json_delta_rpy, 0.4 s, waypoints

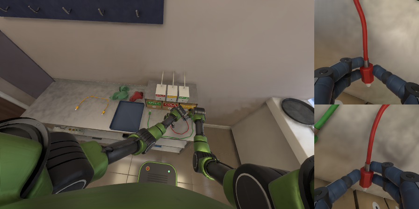R 581 -199 52, 3 42 -91, -76 60 25, 12, tips 0 -16 144, 12 13 146, -12 13 147. L 517 -47 58, 17 -1 -98, -37 92 -7, 12, tips 0 16 144, 12 -12 146, -12 -13 147. Base. Camera 106 7 950, 55 7 -83, 12 -99 0

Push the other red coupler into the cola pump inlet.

{"right": {"position": {"x": -0.9, "y": 33.5, "z": 8.5}, "rotation": {"roll": 1.4, "pitch": 4.5, "yaw": -17.9}, "grip": 0.00, "thumb": {"thumb_x": 0.0, "thumb_y": 19.3, "thumb_z": -8.2}, "index": {"index_x": 0.0, "index_y": -15.2, "index_z": -6.2}, "middle": {"middle_x": 0.0, "middle_y": -17.2, "middle_z": -7.2}}, "left": {"position": {"x": 42.9, "y": 45.9, "z": 56.0}, "rotation": {"roll": -3.0, "pitch": -3.1, "yaw": -14.8}, "grip": 0.01, "thumb": {"thumb_x": 0.0, "thumb_y": -26.3, "thumb_z": -13.1}, "index": {"index_x": 0.0, "index_y": 21.1, "index_z": -9.5}, "middle": {"middle_x": 0.0, "middle_y": 22.0, "middle_z": -10.5}}, "base": {"forward": -0.3, "left": 0.3, "turn_left": 0.0}}
